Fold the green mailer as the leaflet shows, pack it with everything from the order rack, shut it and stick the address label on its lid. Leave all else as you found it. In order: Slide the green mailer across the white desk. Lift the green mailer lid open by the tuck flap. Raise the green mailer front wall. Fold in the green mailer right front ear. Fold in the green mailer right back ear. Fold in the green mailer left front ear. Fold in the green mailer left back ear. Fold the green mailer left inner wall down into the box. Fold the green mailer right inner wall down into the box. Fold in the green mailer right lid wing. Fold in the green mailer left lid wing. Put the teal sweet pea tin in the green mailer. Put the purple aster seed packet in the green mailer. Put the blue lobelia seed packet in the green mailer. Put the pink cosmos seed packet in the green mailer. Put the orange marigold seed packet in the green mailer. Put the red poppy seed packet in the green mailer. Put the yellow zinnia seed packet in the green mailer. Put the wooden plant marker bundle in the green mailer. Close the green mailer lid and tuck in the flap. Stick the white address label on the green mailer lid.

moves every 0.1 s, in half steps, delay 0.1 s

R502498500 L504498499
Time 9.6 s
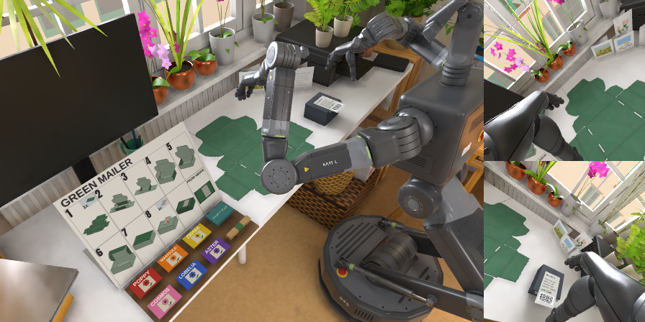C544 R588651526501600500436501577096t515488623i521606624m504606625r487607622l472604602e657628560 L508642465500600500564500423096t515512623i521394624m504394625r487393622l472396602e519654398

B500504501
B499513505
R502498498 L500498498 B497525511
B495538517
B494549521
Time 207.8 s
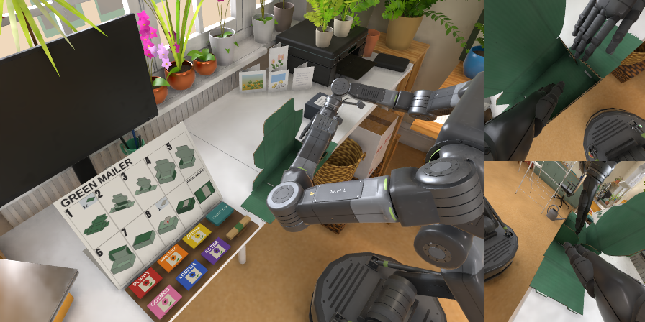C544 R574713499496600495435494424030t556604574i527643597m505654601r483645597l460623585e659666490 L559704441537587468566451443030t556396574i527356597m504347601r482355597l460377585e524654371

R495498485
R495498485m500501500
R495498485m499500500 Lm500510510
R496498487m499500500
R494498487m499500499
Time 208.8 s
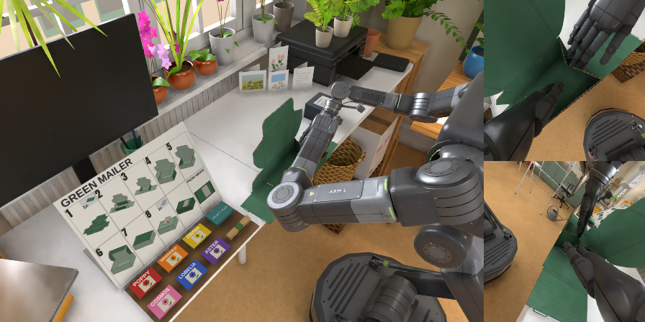C544 R573713493496600495435494424028t556604574i526642598m504652604r483643599l460623585e659667489 L559704441537587468566451443030t556396574i527356597m504347602r482355597l460377585e524654371

R494498487i500502498 Lm500509509
R494498489
R496498488m500503496r500502498
R496498490i501502498
Ri501502497
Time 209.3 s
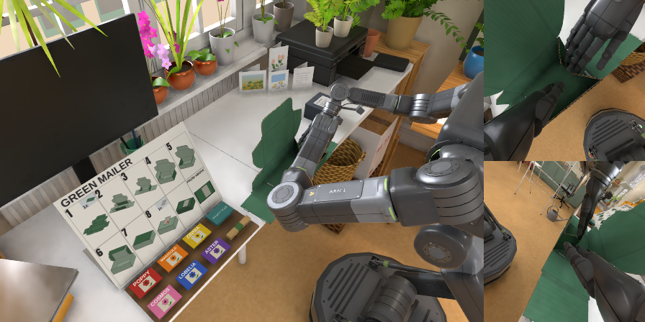C544 R571713490496600495435494424028t556604574i526643597m504651605r482644598l460623585e658668488 L559704441537587468566451443030t556396574i527356597m504347602r482355597l460377585e524654371

Ri501501499r500502498
Ri501498502
Ri501497503
Ri501499500
Ri501502497r500501498
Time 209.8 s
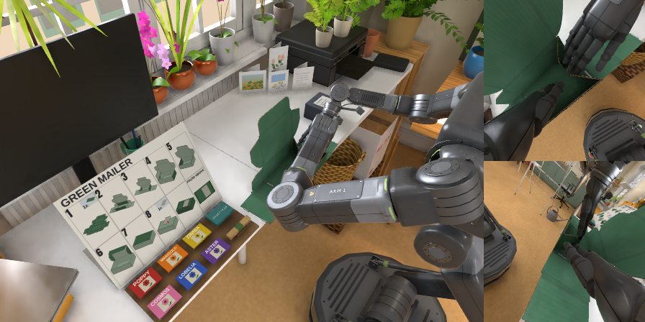C544 R571713489496600495435494424028t556604574i527642599m504652604r482646597l460623585e658668488 L559704441537587468566451443030t556396574i527356597m504347602r482355597l460377585e524654371

Ri501504495
Ri501503497r499500500
Ri501502498
hold
R500498500
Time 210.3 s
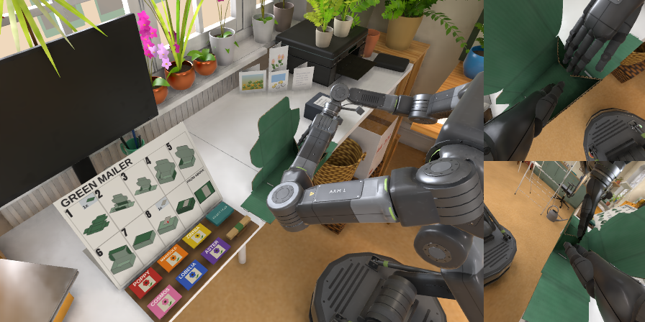C544 R571713490496600495435494424029t556604574i527645595m504652604r482646596l460623585e658668488 L559704441537587468566451443030t556396574i527356597m504347602r482355597l460377585e524654371

R508498509i500500499
R515496520r499499500 Lm501509508
R523496529i500499500
R526498532r499500500
R530500536i500500501 Lm500510510
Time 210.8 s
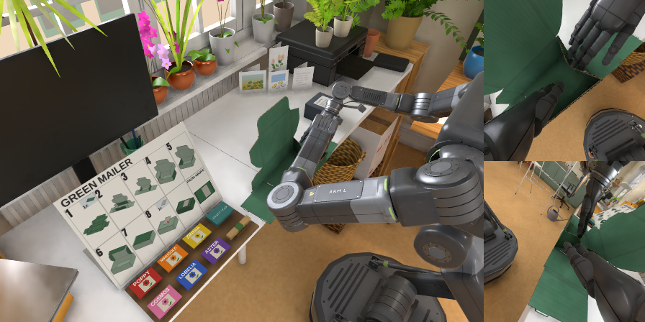C544 R575713494496600495435494424029t556604574i527644595m504652604r482645597l460623585e660667489 L559704441537587468566451443030t556396574i527356597m505347601r482355597l460377585e524654371

R531500539i500499502r500500501
R531496538i500499502 Lm500511510
R530492534
R533486525r501500500 Lm500509510
R531486513 Lm500508509
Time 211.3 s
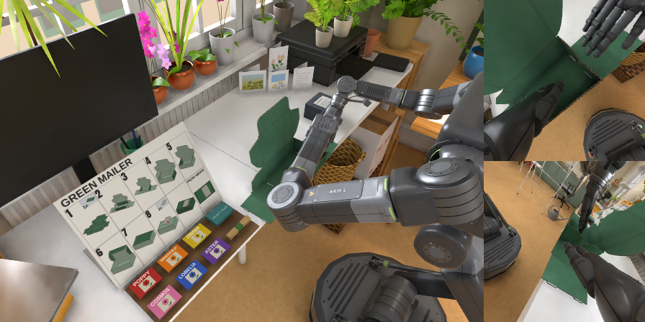C544 R582712503496600495435494424029t556604574i527643597m504652604r482645598l460623585e665665491 L559704441537587468566451443029t556396574i527356597m504347602r482355597l460377585e524654371

R521488505 Lm500509510
hold
R500498500
hold
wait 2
R498494498 L501494494495500495500
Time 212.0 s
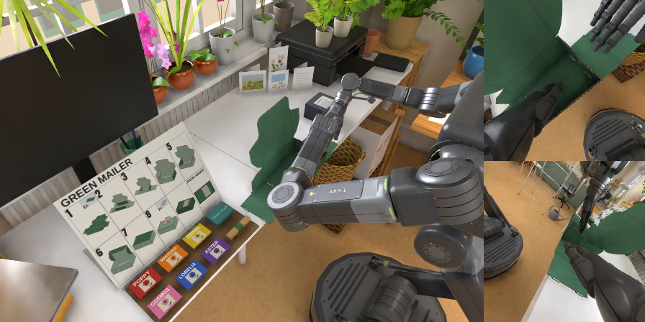C544 R585711504496600495435494424029t556604574i527643597m504652604r482645597l460623585e667664492 L559704441537587468566451443030t556396574i527356597m504347602r482355597l460377585e524654371

R498490498 L499478492498500498500
R500488498 L489464486500504500500
R502486498 L480456475502510502500m500500499
R499482496504498499500 L467452457505518503500m500494494
R497474494506498497500 L460452444507522505500m500492492
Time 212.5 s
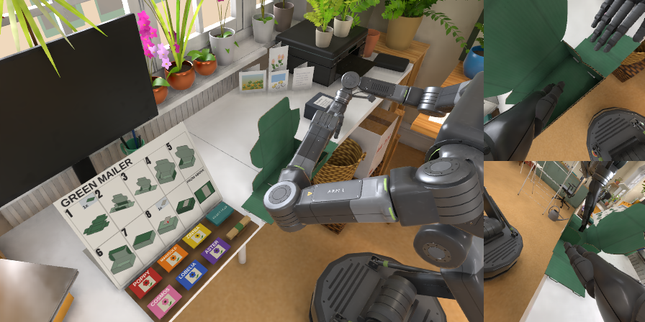C544 R585709504496600495435494424029t556604574i527643597m504652604r482645597l460623585e667664492 L556698438535588467564452440026t556396574i527356597m504354610r482355597l460377585e522652369

R491464493509498492500 L459454438507524507500m500494494
R489456492513498490500 L459458438507524507500
R487450492514498488500 L459478436511524508500e475470413
R489448492516498487500 L458504430513524508500
R488448490514498488500 L455520426515524508500
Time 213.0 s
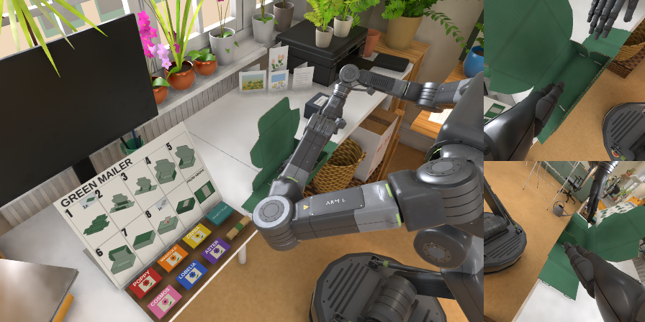C544 R583699503504600506437507423029t556604574i527643597m504652604r482645597l460623585e664659495 L545690422521593469552463423029t556396574i527356597m504347602r482355597l460377585e514644347

R486450488514498489500 L453526425517522507500
R481458483514498488500 L454526429517522507500
R476464476516500487500 L456528428517522507500
R467474463516500487500 L456526428518524509500
R462480454516500487500 L456522428518522509500
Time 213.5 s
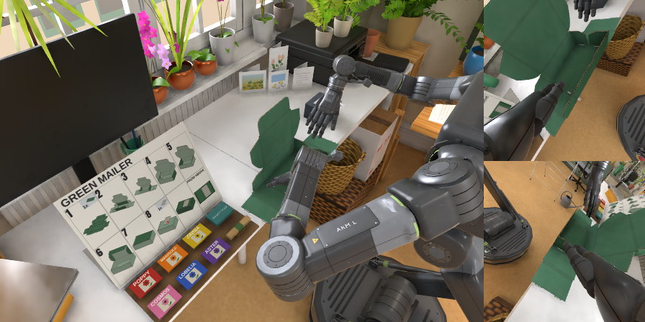C544 R578690499514597518439523424029t556604574i527643597m504652604r482645597l460623585e656656497 L533697406510597480538477410029t556396574i527356597m504347602r482355597l460377585e516639318

R461484448516500487500 L456522428517522507500
R461486446516500487500 L458524428517522507500
R461488446516500487500 L479532433519518507500
R461492448516500487500 L506538438522514509500
R471510458516498487500 L534544446525512506500
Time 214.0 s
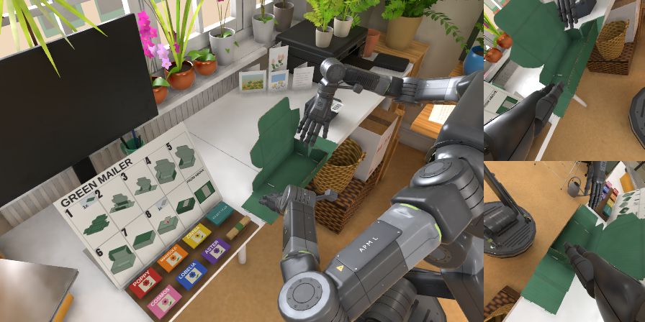C544 R569687488524592530442538428029t556604574i527643597m504652604r482645597l460623585e644655496 L526703392502600492525492403029t556396574i527356597m504347602r482355597l460377585e523630299

R479532469516498487500 L548546447525510506500
R487548480514498488500 L553544453525508504500
R490550487514498489500 L553538463521506503500
R493544493 L550530486512502502500
R498534498 L552520510506496501500
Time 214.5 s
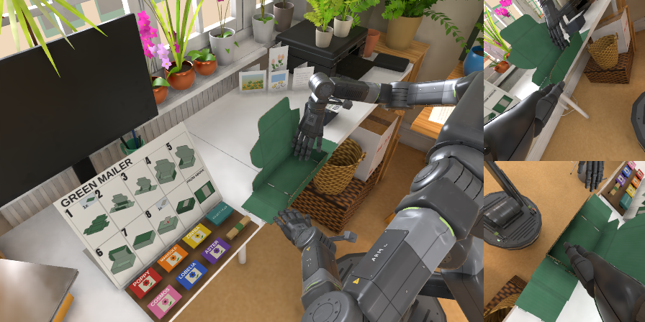C544 R565696482533585542448553433029t556604574i527643597m504652604r482645597l460623585e634656492 L536713381498599511518511402029t556396574i527356597m504347602r482355597l460377585e530624288

R500526500500500500500 L550510530502490502500
R502524502 L545506537500490502500
R502516500 L539504540
R502508500 L533504539500498500500
L521502527
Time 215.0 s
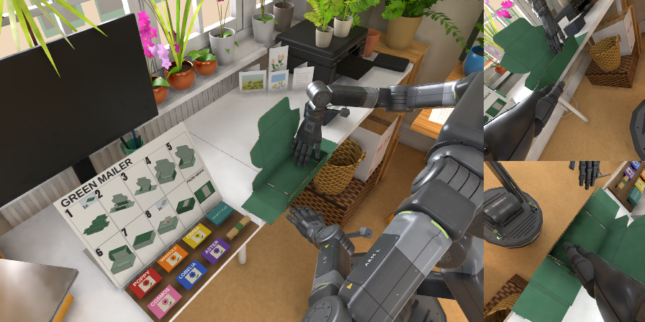C544 R564701482533584542448554434029t556604574i527643597m504652604r482645597l460623585e634658490 L547716389497599513523513404029t556396574i527356597m504347602r482355597l460377585e531638292

L510500513
hold
L502498502
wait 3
R503500504 L502498502
hold
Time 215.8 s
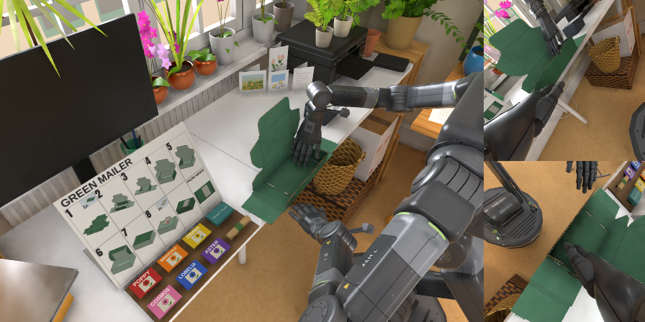C544 R564702482533584542448554433029t556604574i527643597m504652604r482645597l460623585e634658490 L548717391497599513524513404029t556396574i527356597m504347602r482355597l460377585e531640293

hold
R502498502
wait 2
R500502500
R498510498
R497516496
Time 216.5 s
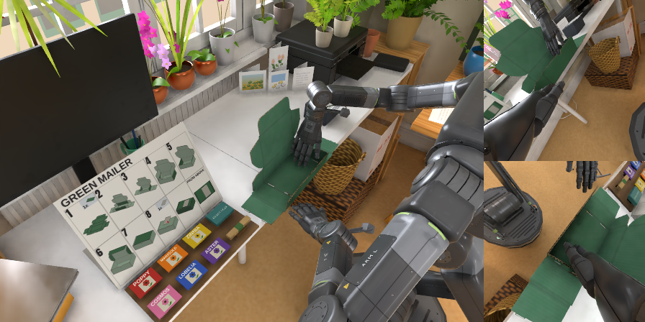C544 R565702482533584542448554433029t556604574i527643597m504652604r482645597l460623585e634658490 L548716391497599513524513404029t556396574i527356597m504347602r482355597l460377585e531640293

R500518498m500501498
R502518498m499502497
R502514500m499503496
R502510500m499503495
Rm499504494
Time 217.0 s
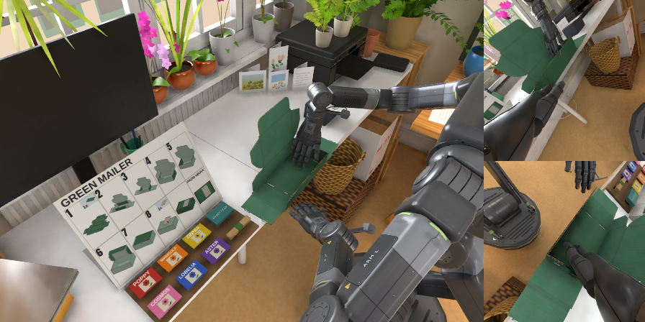C544 R564703482531586540446551432028t556604574i527643597m505650606r482645597l460623585e635659490 L549716391497599513524513404029t556396574i527356597m504347602r482355597l460377585e531640293

R502510500m499504493
Rm499504493
Rm498504492
Rm498504492
R502510500
Rm499504493
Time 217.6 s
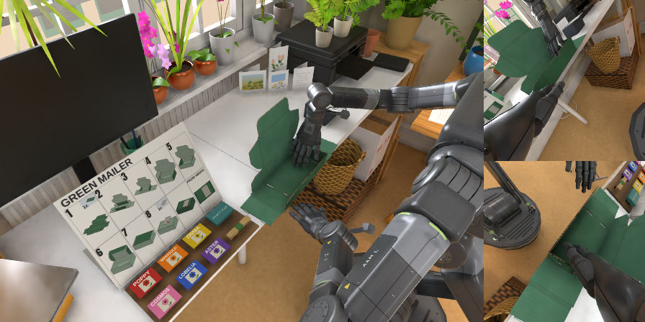C544 R564704482531586541447551433030t556604574i527643597m504654599r482645597l460623585e635659489 L548716391497599513524513404029t556396574i527356597m504347602r482355597l460377585e531640293

Rm499501498
Rm500500501
Rm500498504
Rm500498504
R502506500m500498504 L496498503
R502508500m500497505 L492496503
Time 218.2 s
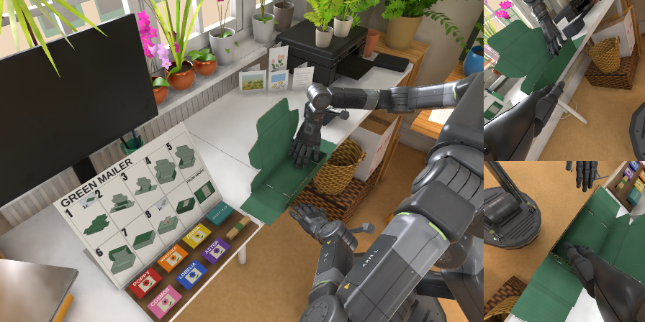C544 R564704482531586541447552433031t556604574i527643597m504656596r482645597l460623585e635659489 L548716391497599513524513404029t556396574i527356597m504347602r482355597l460377585e531640293

R502510502 L488496504
R502512502m500497505 L487494504
Rm500497505 L487496504
Rm500496506 L487496504500502502500
Rm499495505 L487498504
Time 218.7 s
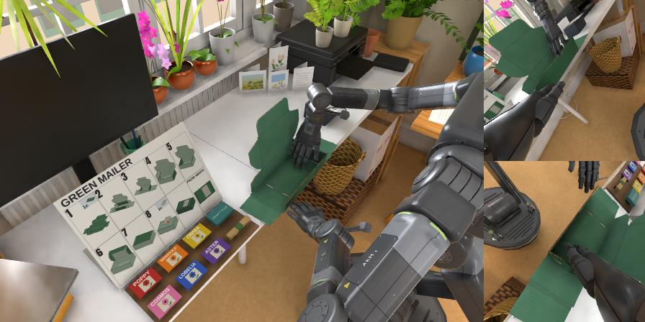C544 R564704482530586540446550432031t556604574i527643597m505656598r482645597l460623585e635660489 L546716391497599513524513404029t556396574i527356597m504347602r482355597l460377585e530639293

Rm499495506 L487498506500504500500
L487498506
R504512501m499495506 L487498504500504500500r500501501
Rm499494506 L486498502498506500500r500501502
L486498502498506500500
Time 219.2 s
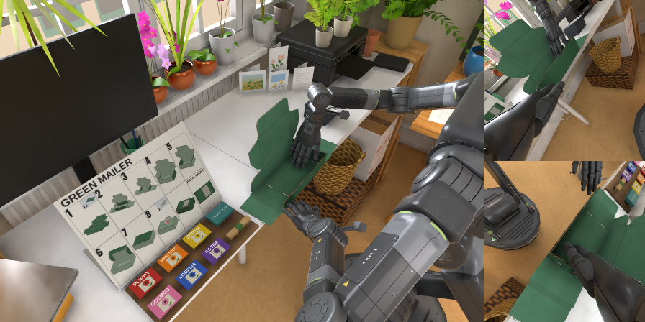C544 R563704482530587540446550432030t556604574i527643597m505655599r482645597l460623585e635660489 L543715392497599513521514403029t556396574i527356597m504347602r483356598l460377585e529637294

Rm499494507 L486498502498506498500
Rm499494506 L486498502500506498500r499499499
Rm499494507 L486498502500506500500
R507512503507502491500m499494507 L486498502498506500500
L487498504498506500500r499499498
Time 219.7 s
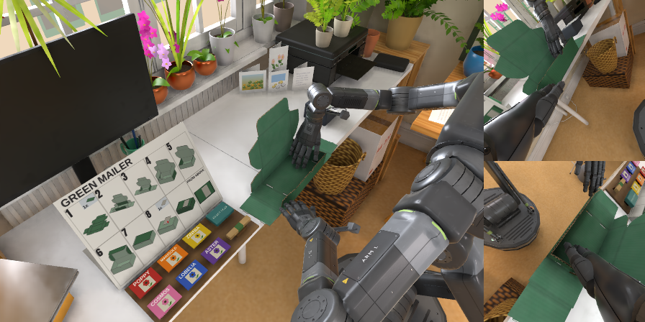C544 R563704482530587540446550432030t556604574i527643597m504655600r482645597l460623585e635660489 L540715392498599513515513402029t556396574i527356597m504347602r483356598l460377585e528635294

Rm499493508 L485498505498506500500r499498498
Rm499492509 L487498504500506500500r499499498
L487498504500506500500
Rm499492510 L487498504498506498500r499498498
Rm499491510 L487498504498506498500r499499499
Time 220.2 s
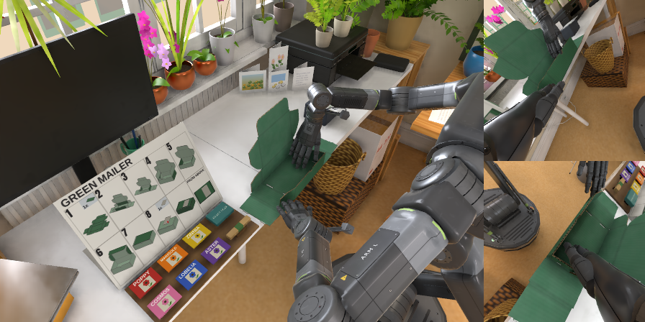C544 R564704481530587539446550432030t556604574i527643597m504655600r482645597l460623585e635660489 L536715393499599512510512401029t556396574i527356597m504347602r483355597l460377585e527633295

Rm499492508 L487496504498506500500
Rm499492508 L488498504498506500500
L488498504498506500500
Rm499491509 L488498504498506500500
L487498504498506500500r500496495
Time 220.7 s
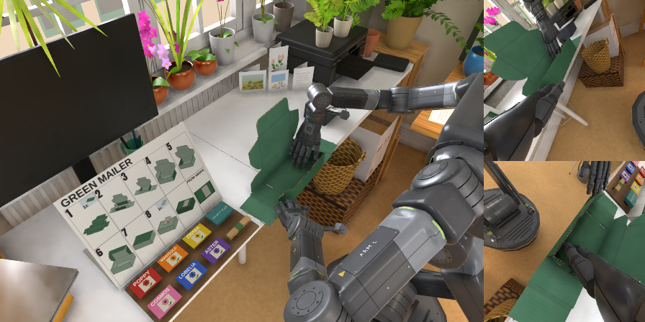C544 R563704481530587539446549432030t556604574i527643597m504654601r482645597l460623585e635660489 L534715393499599511505511401029t556396574i527356597m505347602r482357600l460377585e525632296

L487498504498506498500m498499499r500497496
Rm500491510 L487498506498506498500r500497496
L487498508498506500500r500498498
L487498508500506500500m497499499r500497496
L487498508500506500500
